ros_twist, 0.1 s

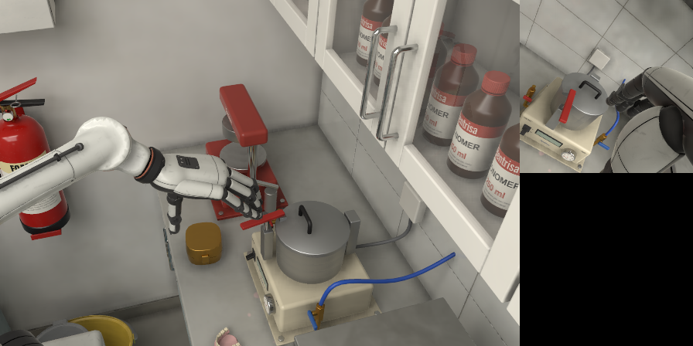R 461 173 359, 17 0 -98, 98 0 17, 136, tips 21 -16 175, 30 147 177, 6 149 178, -18 150 173, -39 143 148. Camera 326 -592 1130, 22 73 -65, 96 -29 1

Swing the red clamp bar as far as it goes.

finished: true
